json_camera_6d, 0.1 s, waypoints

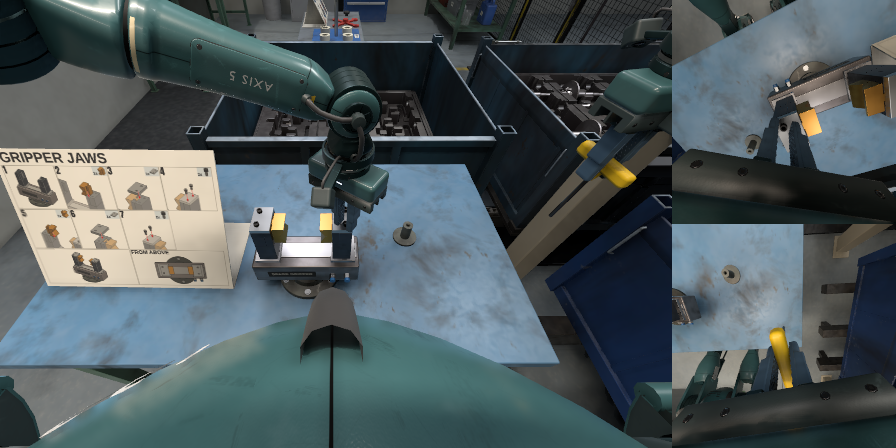R 354 -75 367, 0 63 77, 98 -14 11, 16. L 16 -6 472, 0 63 77, -81 -45 37, 16. Base. Head -1 51. Camera 568, 0 -63 -77
{"right": {"position": [0.354, -0.075, 0.367], "rotation": [-0.183, -0.760, 0.624, 0.983, -0.144, 0.114], "gripper": 0.016}, "left": {"position": [0.016, -0.006, 0.472], "rotation": [-0.582, 0.628, -0.517, -0.813, -0.450, 0.369], "gripper": 0.016}, "base": [0.000, 0.000, 0.000], "head": [-0.011, 0.884]}

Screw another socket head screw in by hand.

{"right": {"position": [0.353, -0.075, 0.368], "rotation": [-0.188, -0.757, 0.626, 0.982, -0.148, 0.117], "gripper": 0.000}, "left": {"position": [0.016, -0.006, 0.472], "rotation": [0.349, 0.724, -0.595, -0.937, 0.270, -0.220], "gripper": 0.016}, "base": [-0.001, 0.000, 0.000], "head": [-0.011, 0.871]}
